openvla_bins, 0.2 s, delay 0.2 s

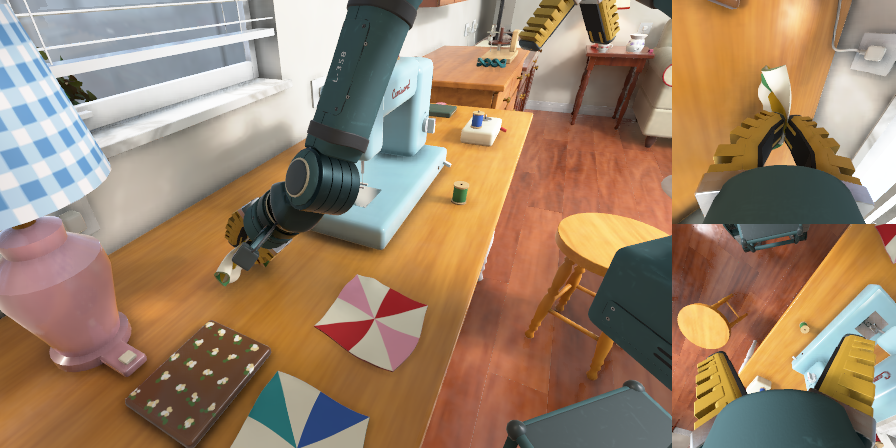R 341 -264 547, 4 84 54, -96 18 -21, 87. L -139 28 560, -63 39 67, -61 -79 -12, 2. Camera 402, -4 -84 -54

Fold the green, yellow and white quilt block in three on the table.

128 128 128 128 128 128 254 134 135 129 130 127 130 13
